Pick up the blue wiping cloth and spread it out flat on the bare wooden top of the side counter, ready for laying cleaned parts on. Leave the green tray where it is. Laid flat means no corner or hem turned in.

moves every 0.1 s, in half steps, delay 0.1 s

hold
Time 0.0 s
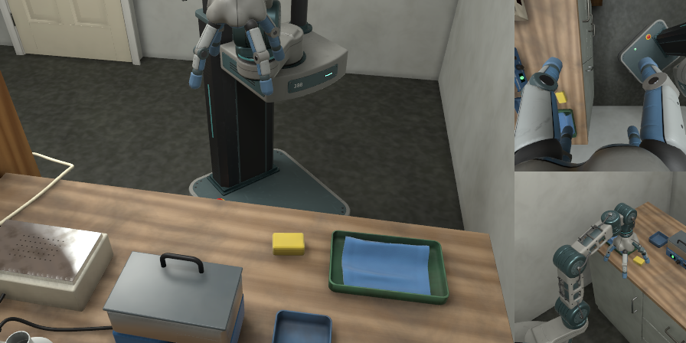C539 R490609457500600500584500554160t500407658i593500658m500593658r407500658e498556527

Ri503500499r497500499
Ri511500495r489500495
Ri518500490r482500490
Ri521500487r479500487
hold
Ri513500491r487500491
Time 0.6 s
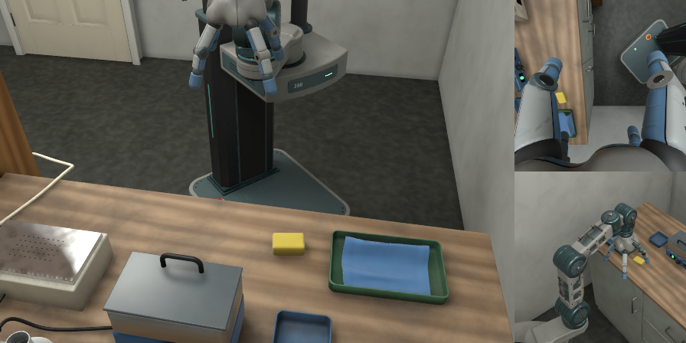C539 R490609457500600500584500554160t500407658i611500648m500593658r389500648e498556527

Ri508500494r492500494
Ri507500494r493500494
Rt500501500m500499500
R507502495498508500500t500512500m500488500
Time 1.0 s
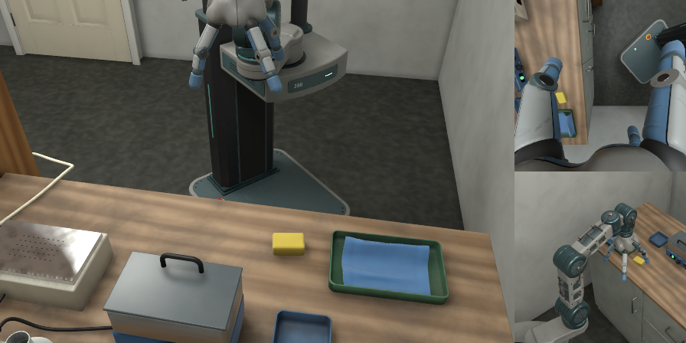C539 R490609457500600500584500554160t500407658i622500640m500593658r378500640e498556527

R517506485496522499500
R531512473496532501500t500511500m500489500
R540516464494538501500t500510499m500490499e544502479
R550520456494544501500t500511500m500490500e553502474
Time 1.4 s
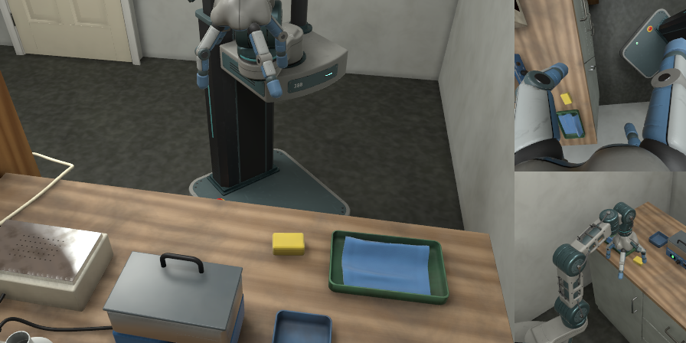C539 R494611453500600498592501539142t500420658i624500639m500581658r376500639e503557524

R559522451492550499500t500511500m500489500e545504471
R564526444490554498500t500512500m500489500e536506467
R569526436490556498500t500511500m500489500e533508461
R574528433490558496500t500511500m500489500e535510457
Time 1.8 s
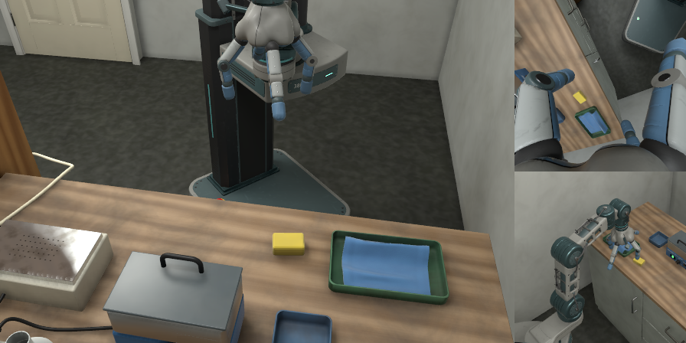C539 R506616441498600492600502502115t500434658i624500639m500568658r376500639e512558517

R574530433489560494500t500512500m500489500
R574530435487562494500t500512500m500489500
R574528435487562494500t500512500m500489500
R574530433487562492500t500512500m500488500
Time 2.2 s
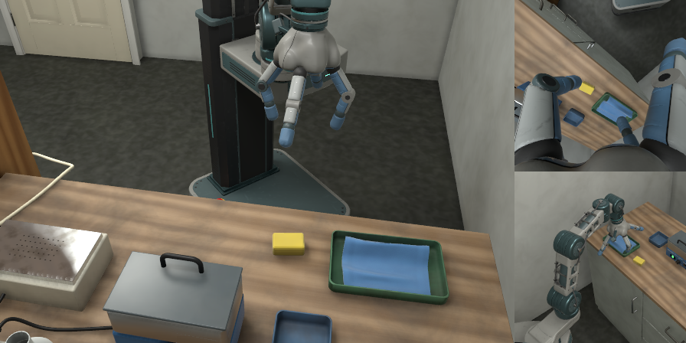C539 R522622427497599486591497458088t500449658i624500639m500556658r376500639e521561507

R574532435486564489500t500512500m500488500
R572536435486562489500t500513500m500487500
R571538437486562488500t500513500m500487500
R569544436486560488500t500506500m500487500
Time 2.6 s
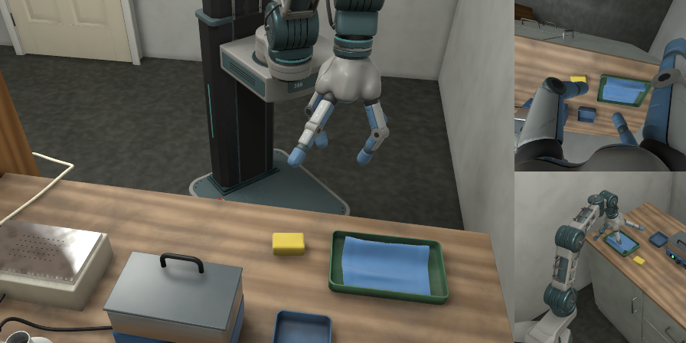C539 R538629413496598479561486422059t500464658i624500639m500542658r376500639e531568496

R565550440488558486500t500506500m500492500
R560558445490554486500t500508497i499500501m500489496r501500501
R553568450494550487500t500503500i500500499m500495500r500500499
R541572460496548487500t500507497i499500501m500488495r501500501
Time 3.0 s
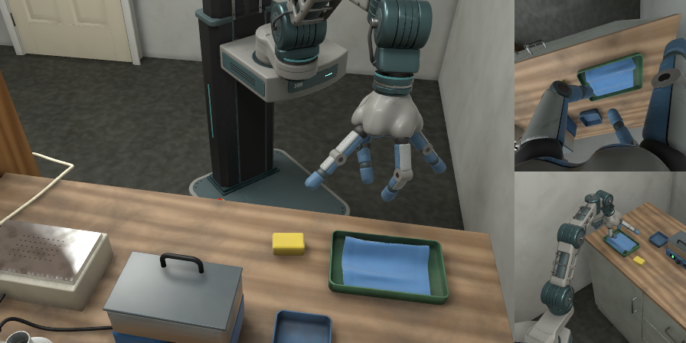C539 R551641401495596474522476406037t500474657i623500639m500529657r377500639e541579486

R532570469496544487500t500498501i501500499m500502501r499500499
R522560477496538489500t500497501m500502501
R515550484496534489500t500496502
R510540487497522493500
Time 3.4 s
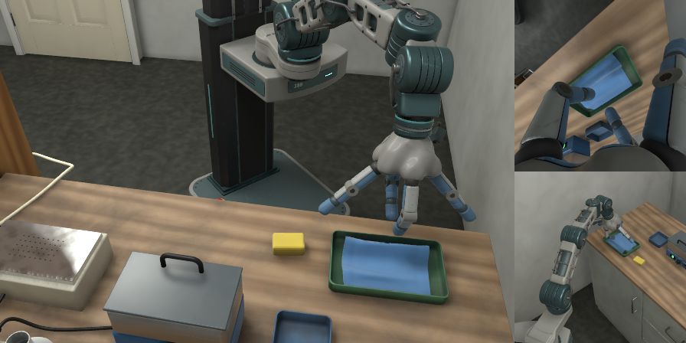C539 R558655395494596474490474404036t500473657i624500638m500528657r376500638e545588481

R506528491499510496500
R505516495
hold
hold
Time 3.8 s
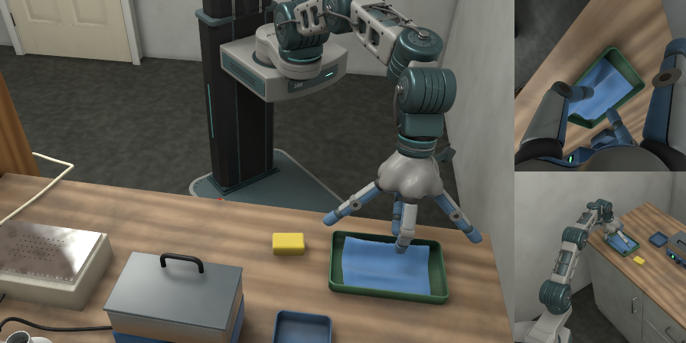C539 R559660394495596474482473405038t500472658i624500638m500528657r376500638e545590480

hold
hold
R498500500
R496504499
R494506501502500500500
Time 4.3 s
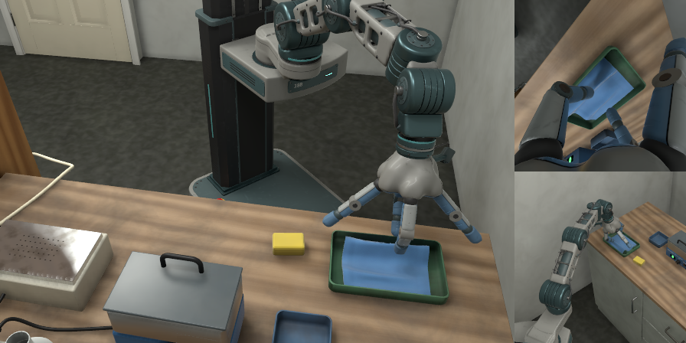C539 R559660393495596474482473405038t500472658i624500638m500528657r376500638e545590480

R492508501504500501500
R492508501504498499500
R491508503504498499500
R491508503
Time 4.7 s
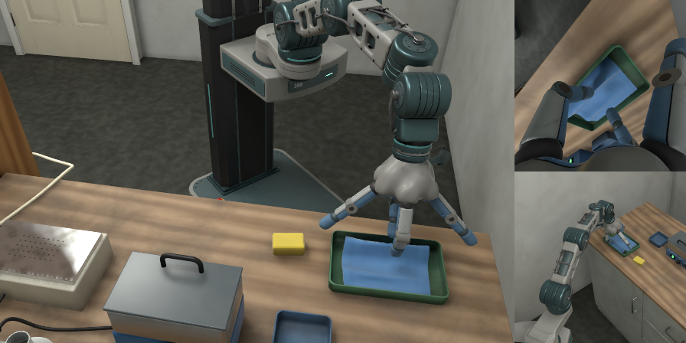C539 R557662394496597476483476405038t500472658i624500638m500528657r376500638e543591479

R493510503504500501500
R494510501504500499500
R494508499
R497506495
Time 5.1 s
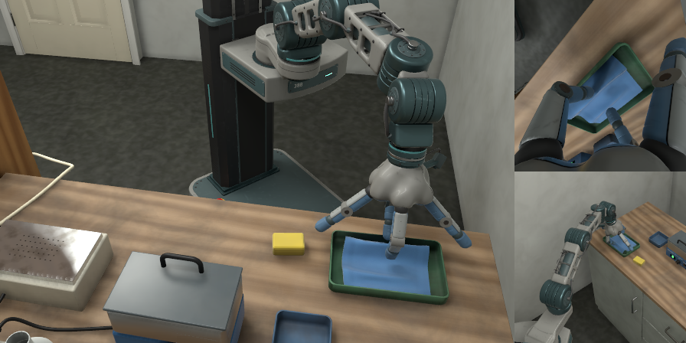C539 R555664394496598478482478404038t500472658i624500638m500528657r376500638e542592478

R499508494
R499510492
R497510493
R499508494
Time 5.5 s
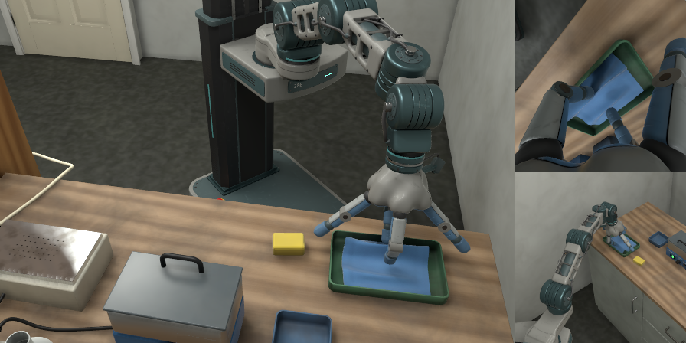C539 R555666393496598479482478404038t500472658i624500638m500528657r376500638e542595476

R499508492
R499508492
R499510494
R497510493
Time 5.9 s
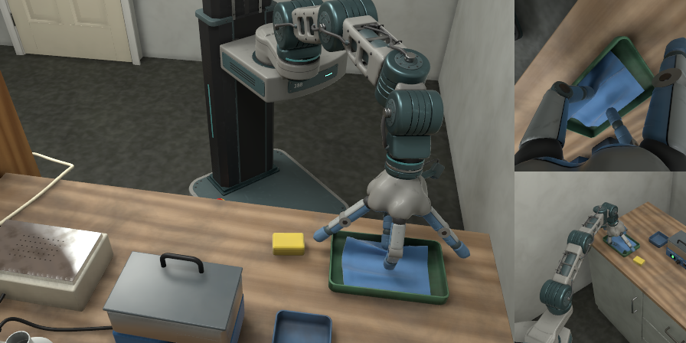C539 R555668391496598479482478404038t500472658i624500638m500528657r376500638e542598475

R497508491
R499508492
R499508494
R499510494
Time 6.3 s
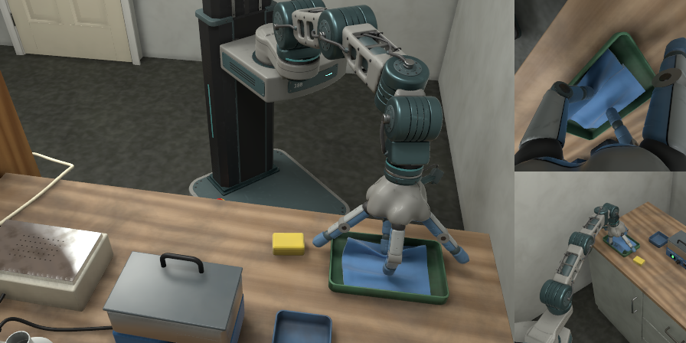C539 R555670390496598479483478404037t500472658i624500638m500528657r376500638e542602474

R500500500t500499500
hold
hold
Rt500498500
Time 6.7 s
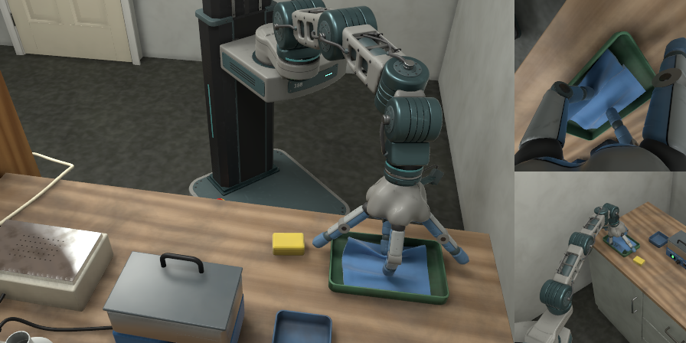C539 R555669390496598478482478404038t500472657i624500638m500528657r376500638e542602474

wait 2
R500502498
R500504498t500504501m500495500
Rt500509501
Rt500506501m500495500
Rt500505500m500495500
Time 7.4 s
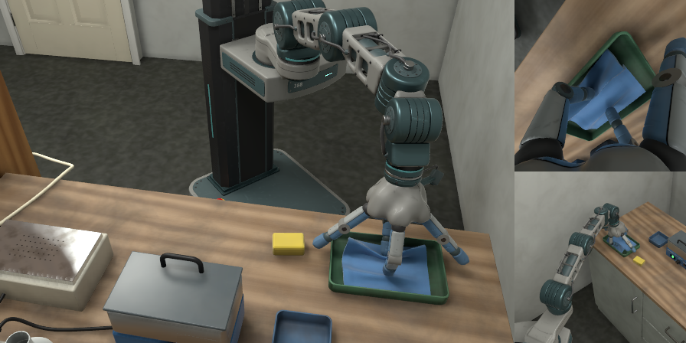C539 R555670390496598479483478404028t500478658i624500638m500525657r376500638e543602474

Rm500495500
Rt500503499m500497499
Rt500508497i497500502m500489495r503500502
Rt500502499i499500500m500496498r501500500
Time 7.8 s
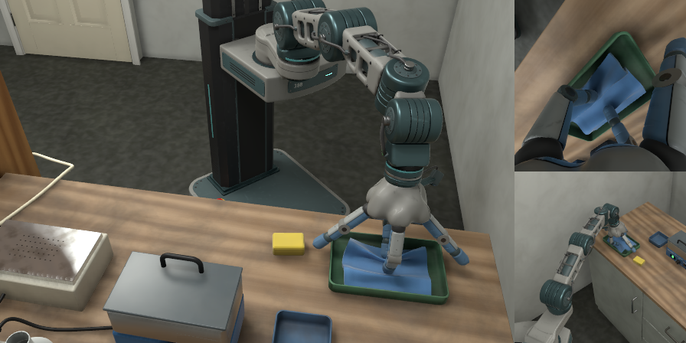C539 R555670390496598478483478404019t500482657i624500638m500520657r376500638e543602474

Rt500505498i497500503m500491496r503500503
R500502500t500495502i502500499m500504503r498500499
R500504500t500501502m500501503
Rm500502503
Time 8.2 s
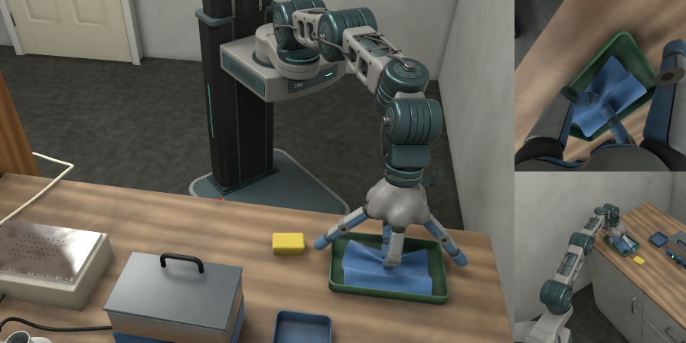C539 R555670390496598478482478404011t500484656i623500639m500515655r377500639e543602474

Rt500503501m500498501
Rt500504500m500496500
Rt500505500m500496500
Rm500496500
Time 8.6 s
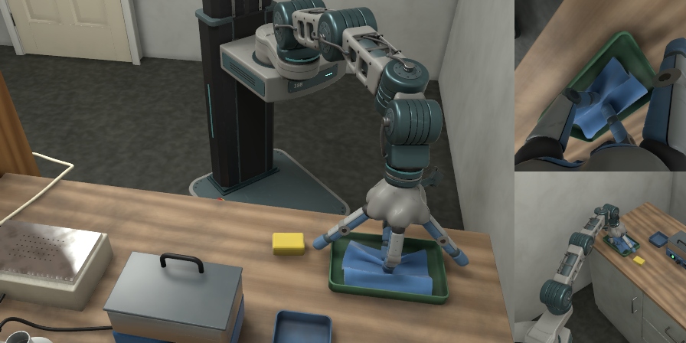C539 R555670390496598478482478404006t500488657i624500638m500514657r376500638e543602474

Rt500504500m500496500
Rt500505500m500495500
Rm500495500
Rt500506499m500493499
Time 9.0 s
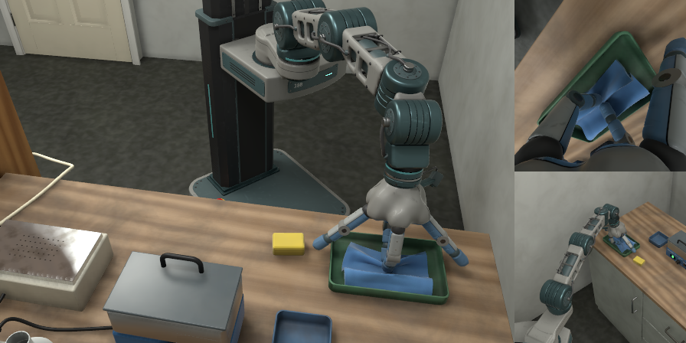C539 R555670390496598478482478404001t500492658i624500638m500512659r376500638e543602474

Rt500505497m500491496
Rt500514492i497500503m500479488r503500503
Rt500521487i494500505m500469479r506500505
Rt500523485i493500506m500466476r507500506
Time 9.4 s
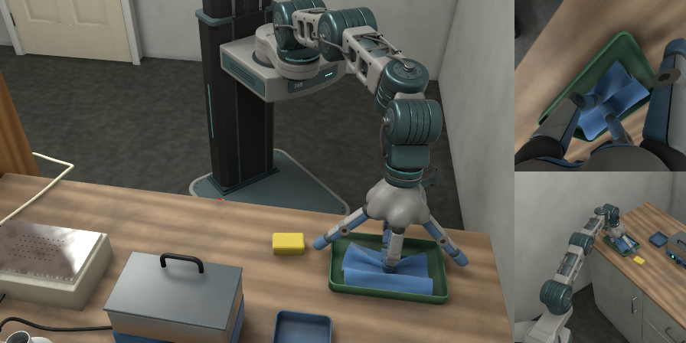C539 R555670390496598478482478404000t500494658i622500640m500511659r378500640e543602474

R500498500t500522486i493500506r507500506
R500490500498500502500i493500505r507500505
R500476500496500501500i493500505r507500505
R500458502494500501500i493500505r507500505
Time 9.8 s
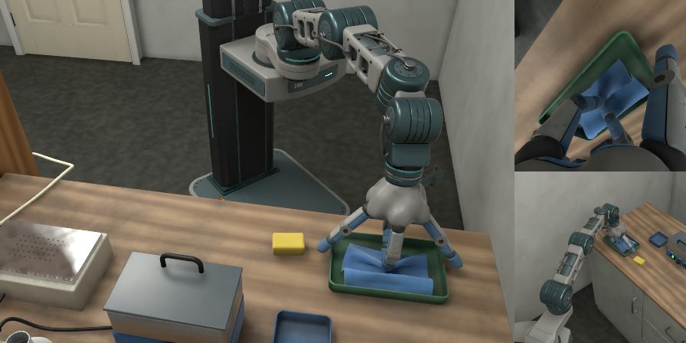C539 R555668389496597477483476404000t500497657i613500647m500509658r387500647e543600475

R497442504i493500505r507500505
R493422503496500501500i493500505r507500505
R487410504494500501500i495500503r505500503
R474408510i499500501r501500501
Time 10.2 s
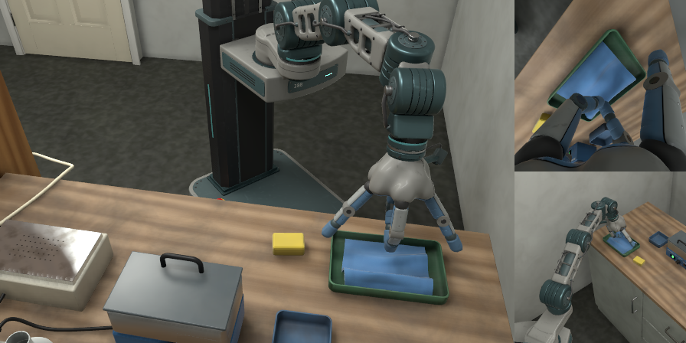C539 R553653390495596473483472405000t500497657i606500652m500509658r394500652e543593478

R464418512498500502500t500513491i502500499m500474483r498500499e504496503
R474452508i502500499r498500499e511514496
Ri504500497r496500497
R499502504t500510493i499500500m500478486r501500500
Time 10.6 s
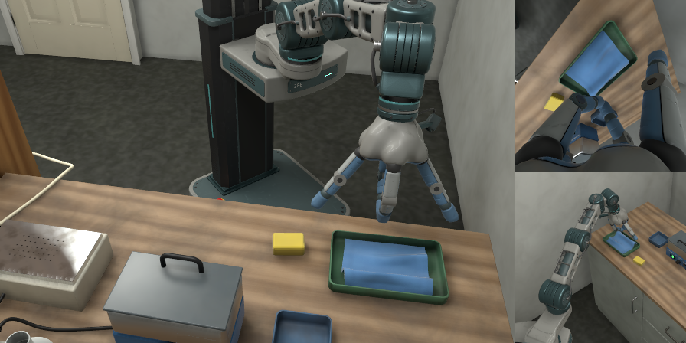C539 R549641391495596471483471406000t500496656i608500651m500509658r392500651e543593478

Rt500505496i496500502m500486491r504500502
Rt500499499i496500502m500496497r504500502
R501506496t500497500i500500501m500499498r500500501e497498504
R504514490498502502500t500487501i509500494m500510499r491500494e493490507
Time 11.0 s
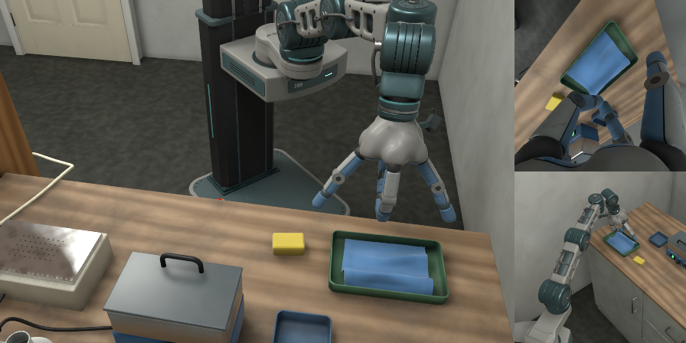C539 R549642391495596472483471406000t500493656i605500653m500509658r395500653e543592478

R507524483496502501500t500477502i513500491m500520500r487500491e491492505
R512534478494500501500t500478500i517500487m500523500r483500487e497506495
R514542474494500501500t500485500m500516501e501520492
R514544474494500501500e503526492
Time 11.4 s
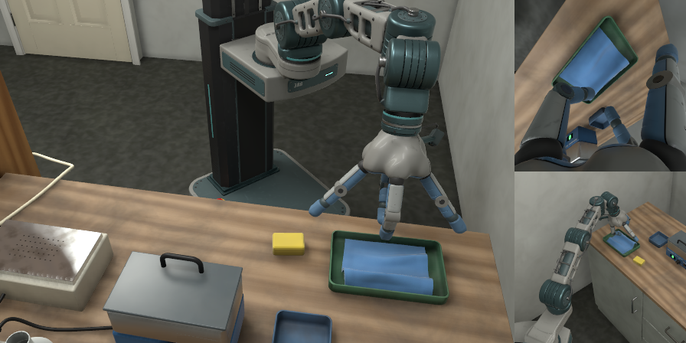C539 R551649387493595468483468407040t500470657i621500641m500530657r379500641e543593477

R510544477494500499500t500498500m500502500e501516492
R509546481494498499500e499508496
R509548485t500501500e499510496
R506546487496500501500
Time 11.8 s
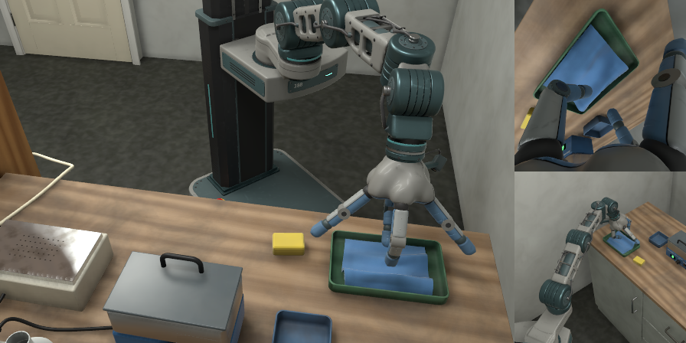C539 R553659383494594465483465408044t500468657i624500639m500531658r376500639e543597476

R502540490m500499500
R503528494500500500500t500501500
R501514496
R500506498
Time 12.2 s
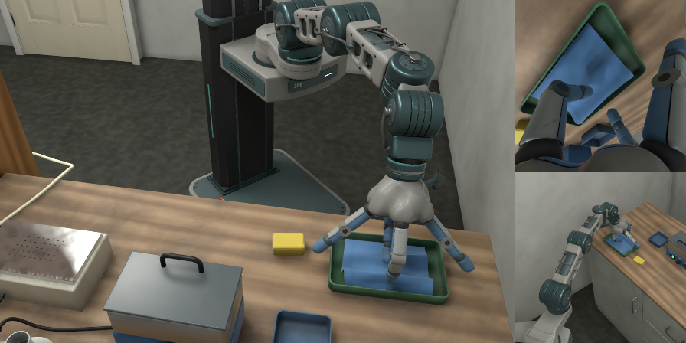C539 R553665382493593465483464408042t500470657i624500639m500531657r376500638e544601475

hold
hold
hold
R500502500
R500506500
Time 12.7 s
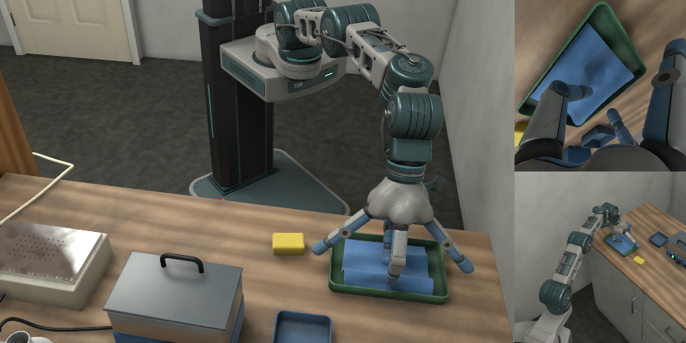C539 R553666382493593465483464408042t500470657i624500639m500531657r376500638e544601475

R500508500498500500500
R500510500
R500508500
R500510500
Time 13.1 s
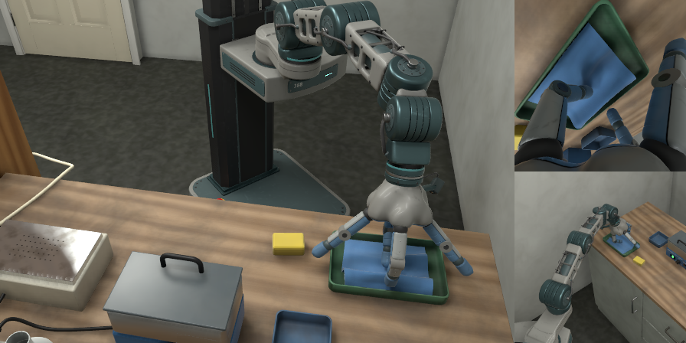C539 R553668382493593464483463409042t500470657i624500639m500531657r376500638e544600475

R500510500
R500508500498498500500
R500508500t500502500m500496499
R498508500t500507497i498500502m500487495r502500502
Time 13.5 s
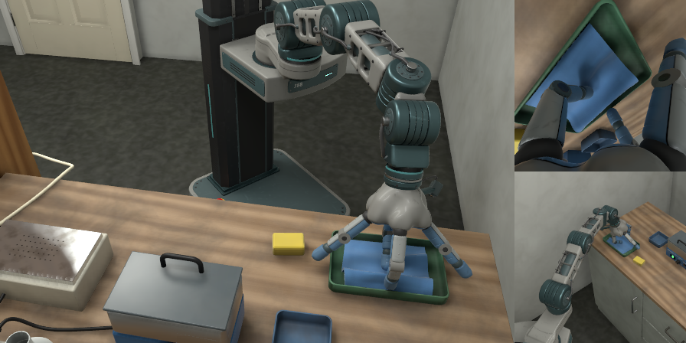C539 R553669382494593463484462409040t500471657i624500639m500530657r376500638e543599475

R500500500t500502499i500500499m500494498r500500499
Rt500508497i498500502m500486494r502500502
Rt500512495i495500504m500480490r505500504
Rt500515494i493500506m500478489r507500506
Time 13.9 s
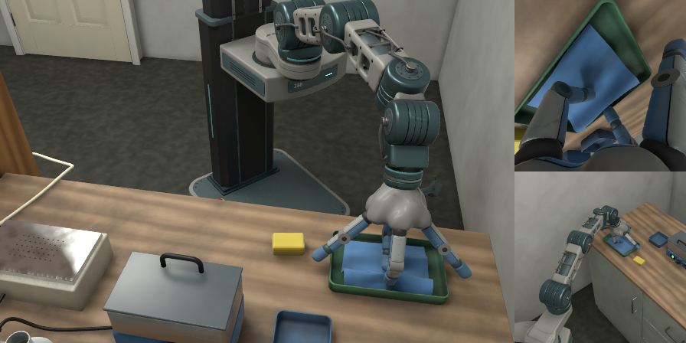C539 R553669382494593463484462409015t500481653i622500640m500515652r378500640e543599475

Rt500511495i493500506r507500506
Rt500506498i493500505m500492497r507500505
Rt500488507i507500494m500521512r493500494
R498502500t500485508i508500493m500526513r492500493
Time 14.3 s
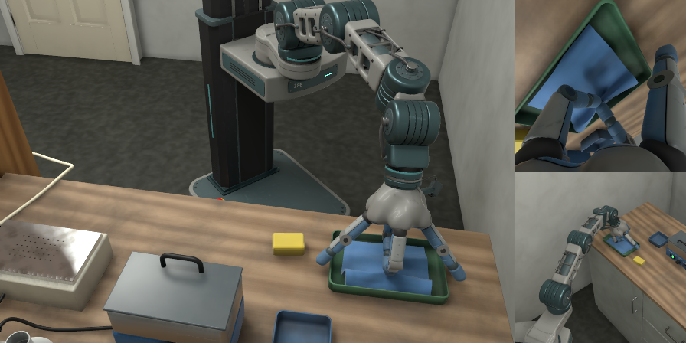C539 R553669382494593463484462409000t500487651i615500646m500505648r385500646e543599475

R498502498t500490505m500514508
R498502498t500504499i499500500m500493498r501500500
R499504496t500514493i494500505m500476488r506500505
Rt500518491i493500505m500472484r507500505
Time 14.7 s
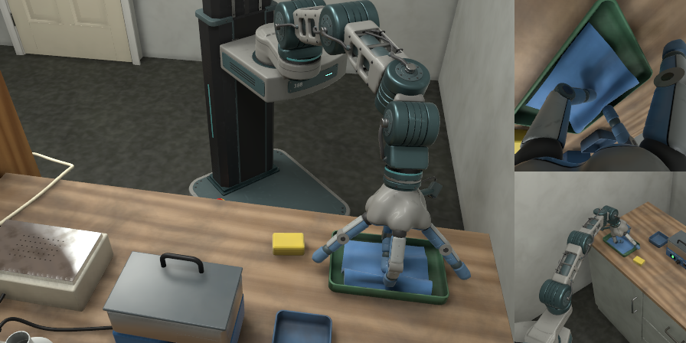C539 R553670381494593463484462409010t500483654i620500641m500512653r380500641e543600475

R499502496i493500505r507500505
R501502496i493500505m500485491r507500505
R501502496i493500505r507500505
R499502496i493500505r507500505
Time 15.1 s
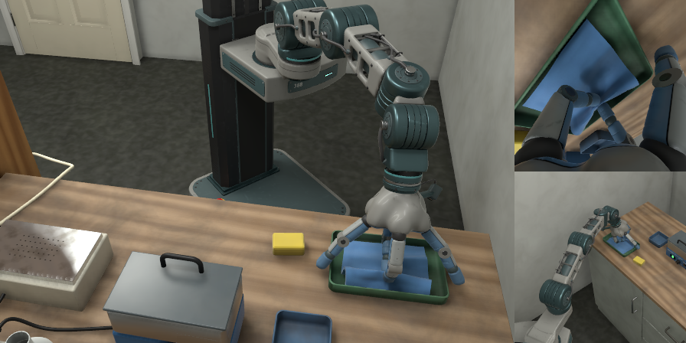C539 R553670380494593463484462409001t500487652i612500647m500507651r388500647e543602474

R499502496i493500504r507500504
R499502496t500510495i493500504r507500504
R501502496t500508497i492500504m500488493r507500504
R500502498t500505498i493500504m500493496r507500504
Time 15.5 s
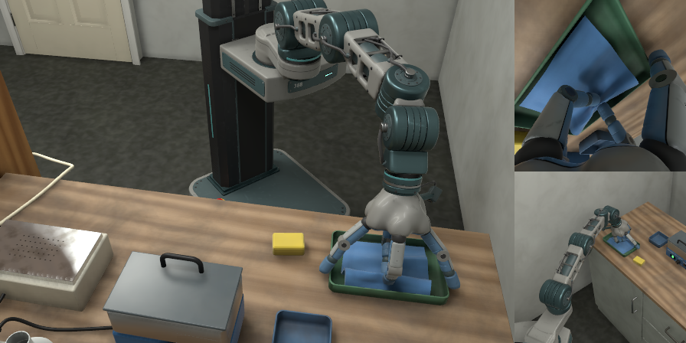C539 R553670379494593463484462409001t500487653i607500650m500507651r393500650e543604474

Rt500507497m500489494
Rt500509495m500486491
Rt500511494m500483489
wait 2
R500494500
R500482500498502500500
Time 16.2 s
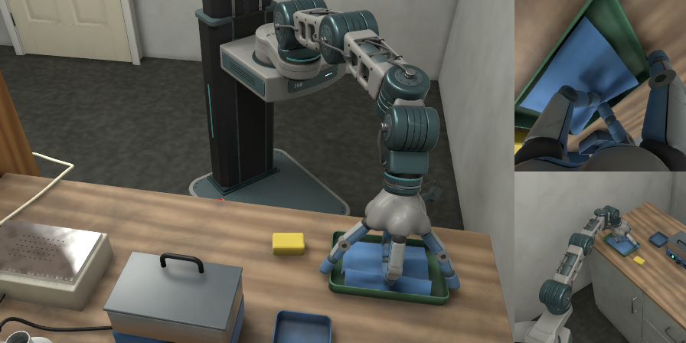C539 R553670379494593463484462409001t500487653i607500651m500507652r393500650e543603474

R502462502i493500504r507500504
R503444509i494500503r506500503
R502420514502500500500i496500502r505500503
R498408524504500501500
